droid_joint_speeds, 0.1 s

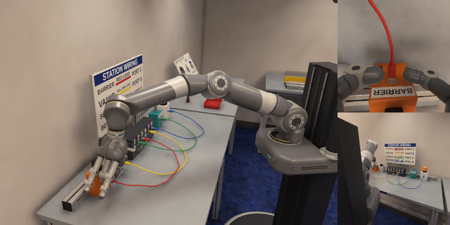R joints -1 61 29 44 -50 85 -68, 821 174 77, 13 6 -99, 42 90 11, 26, tips 0 -26 157, 30 123 158, 0 23 160, -30 123 158. Torso joints 695. Base. Camera 695 1020 699, -9 -92 -39, -100 10 1

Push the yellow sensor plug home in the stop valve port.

[0.53, -0.61, 0.48, 0.92, 0.14, -0.42, 0.21, 0.83, 0.000, 0.000, 0.000, 0.000, 0.000, 0.000, 0.000, 0.000, 0.000, 0.000, 0.000, 0.000, -0.001, 0.000, 0.000, 0.00]
